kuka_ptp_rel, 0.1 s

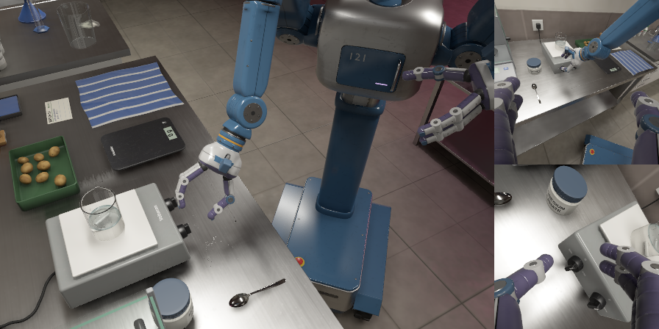R joints 145 2 113 50 20 12, 650 -293 1035, 66 -26 -70, 19 -85 49, 55, tips 0 -37 146, 12 35 147, -12 35 147. L joints 172 16 107 54 -66 -9, 513 90 1305, 17 -88 -44, -96 -25 12, 126, tips 0 75 145, 12 -74 147, -12 -74 147. Torso joints 755. Camera 1162 -18 1729, -68 -22 -70, -31 95 0

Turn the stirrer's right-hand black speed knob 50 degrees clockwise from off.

R: PTP_REL {A1 -1.37, A2 -2.82, A3 1.40, A4 5.20, A5 4.45, A6 6.51}
R: GRIP(54.7)
L: PTP_REL {A1 0.03, A2 -0.06, A3 0.03, A4 0.05, A5 0.00, A6 -0.01}
